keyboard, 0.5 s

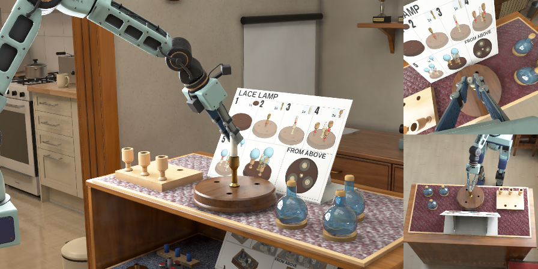R 75 349 1619, 48 81 34, 58 0 -82, 18. Camera 546, 0 21 98, 100 2 0

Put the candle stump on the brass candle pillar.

> f12 x9
